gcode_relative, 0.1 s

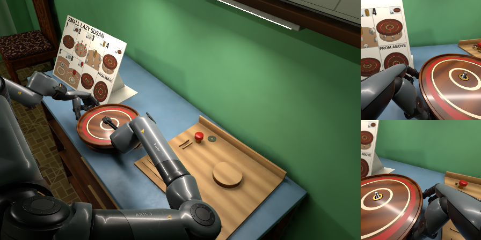R 444 146 36, -11 49 -87, 99 16 -3, 59, tips 17 -6 123, 28 95 127, 6 44 74, -13 40 67. L 382 374 35, 15 -48 -87, -93 -35 4, 60, tips 17 7 123, 28 -95 126, 6 -44 75, -13 -40 66. Base. Camera 126 -526 776, 47 59 -65, 80 -60 4

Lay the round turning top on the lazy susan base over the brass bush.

T1 G91 G1 X0.0 Y0.0 Z0.0 A0.0 B0.0 C0.0 S55.7
T2 G91 G1 X0.0 Y0.0 Z0.0 A0.0 B0.0 C0.0 S44.9
